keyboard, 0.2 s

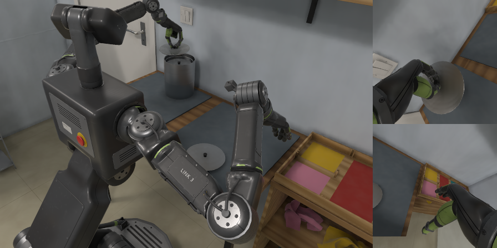R 248 542 669, 0 100 0, 86 0 52, 96, tips 15 -12 123, 21 106 124, 4 106 125, -13 107 122, -28 104 102. L -49 512 1359, 0 100 -1, -93 -1 -37, 8, tips 15 -36 123, 23 -59 124, 6 -59 124, -10 -43 56, -22 -42 51. Base. Camera 1611, 1 59 81, 100 -2 0

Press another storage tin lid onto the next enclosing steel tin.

L> d14 f8 w24 q2 x8 middle 0 1 0
